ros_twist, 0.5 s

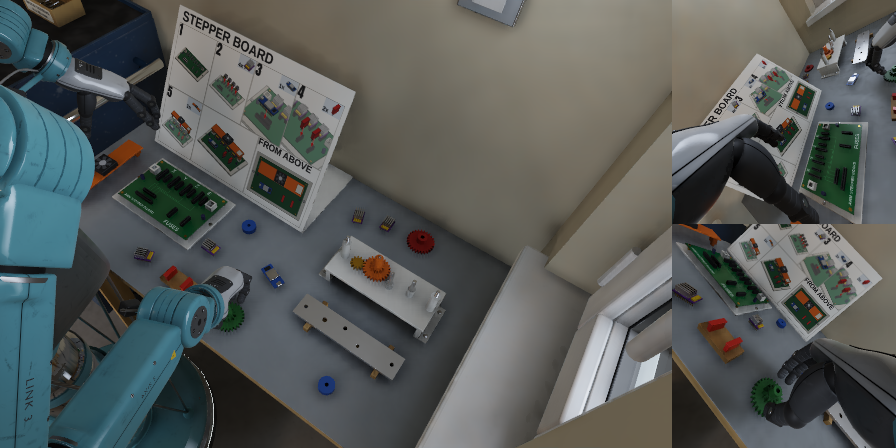R 164 -303 38, 0 0 -100, 100 -9 0, 40, tips 15 20 124, 21 74 125, 4 75 125. L 367 -15 180, 0 0 -100, -59 80 0, 96, tips 15 12 123, 21 -106 124, 4 -106 125. Base. Camera -119 -539 786, 57 12 -81, 31 -95 7

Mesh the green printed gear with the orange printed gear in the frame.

right_twist: {linear: {x: -0.001, y: -0.001, z: -0.010}, angular: {x: 0.00, y: 0.00, z: 0.00}}
right_gripper: {position: 0.032}
right_thumb: {thumb_x: 0.000, thumb_y: 0.009, thumb_z: 0.001}
right_index: {index_x: 0.000, index_y: -0.012, index_z: 0.000}
right_middle: {middle_x: 0.000, middle_y: -0.011, middle_z: 0.000}
left_twist: {linear: {x: 0.000, y: 0.000, z: 0.000}, angular: {x: 0.00, y: 0.00, z: 0.00}}
left_gripper: {position: 0.096}
left_thumb: {thumb_x: 0.000, thumb_y: 0.000, thumb_z: 0.000}
left_index: {index_x: 0.000, index_y: 0.000, index_z: 0.000}
left_middle: {middle_x: 0.000, middle_y: 0.000, middle_z: 0.000}
cmd_vel: {linear: {x: 0.000, y: 0.000}, angular: {z: 0.000}}
